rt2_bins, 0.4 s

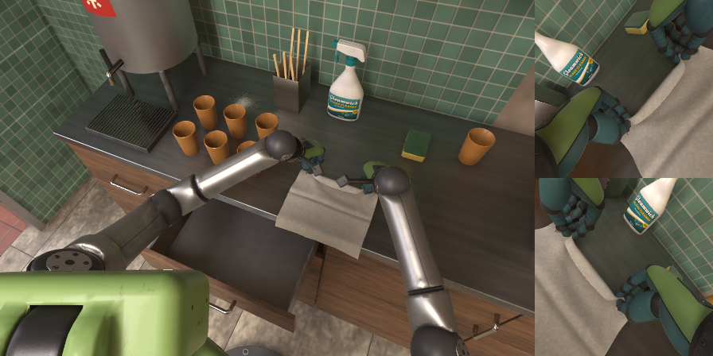R 668 -54 927, 0 0 -100, 88 48 0, 0, tips 16 44 122, 22 57 126, 4 54 124, -12 50 122, -27 52 109. L 646 110 927, -1 0 -100, -98 20 1, 0, tips 16 -46 121, 20 -59 126, 4 -55 124, -12 -52 122, -27 -54 109. Camera 109 -160 1771, 44 36 -82, 55 -83 -7

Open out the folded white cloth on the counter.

0 136 131 124 128 128 128 234 126 107 135 128 144 131 127 138 130 128 139 128 127 136 128 136 127 124 128 128 128 227 126 151 135 129 114 131 128 118 130 128 118 128 129 121 128
